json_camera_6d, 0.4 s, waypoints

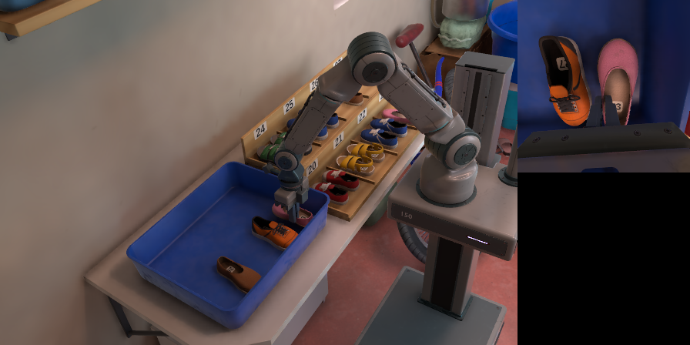R 105 132 1485, 10 80 59, 60 -52 61, 5. Base. Camera 1076, -12 -78 -61
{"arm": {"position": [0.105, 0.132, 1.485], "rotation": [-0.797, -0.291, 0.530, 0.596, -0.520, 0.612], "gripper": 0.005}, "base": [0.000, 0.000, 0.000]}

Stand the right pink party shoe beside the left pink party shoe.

{"arm": {"position": [0.102, 0.087, 1.455], "rotation": [-0.800, -0.287, 0.527, 0.592, -0.523, 0.613], "gripper": 0.000}, "base": [0.000, 0.000, 0.000]}
